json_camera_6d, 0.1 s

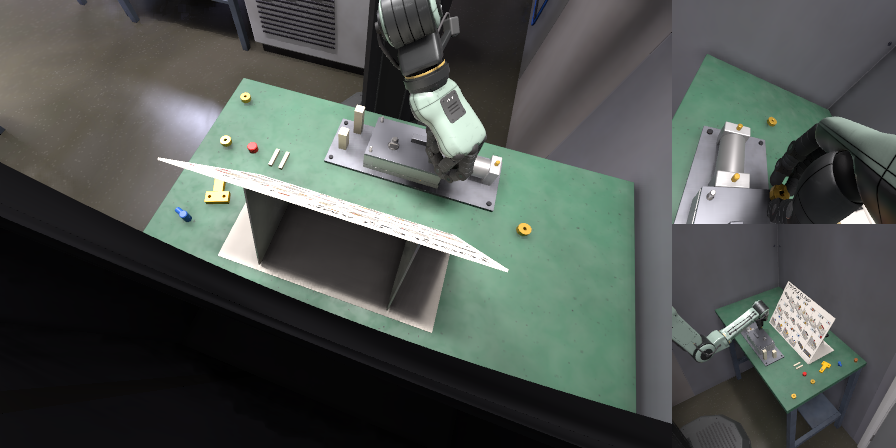R 200 -116 600, 3 42 91, 64 69 -34, 13, tips 19 40 148, 32 71 150, 8 72 150, -14 51 67. Base. Camera 1405, -1 -40 -92
{"arm": {"position": [0.200, -0.116, 0.600], "rotation": [0.764, -0.595, 0.250, 0.645, 0.685, -0.338], "gripper": 0.013, "thumb": [0.019, 0.040, 0.148], "index": [0.032, 0.071, 0.150], "middle": [0.008, 0.072, 0.150], "ring": [-0.014, 0.051, 0.067]}, "base": [0.000, 0.000, 0.000]}

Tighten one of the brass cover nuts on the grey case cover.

{"arm": {"position": [0.200, -0.116, 0.599], "rotation": [0.846, -0.493, 0.204, 0.532, 0.762, -0.369], "gripper": 0.000, "thumb": [0.021, 0.059, 0.142], "index": [0.030, 0.061, 0.146], "middle": [0.007, 0.063, 0.146], "ring": [-0.014, 0.051, 0.067]}, "base": [0.000, 0.000, 0.000]}
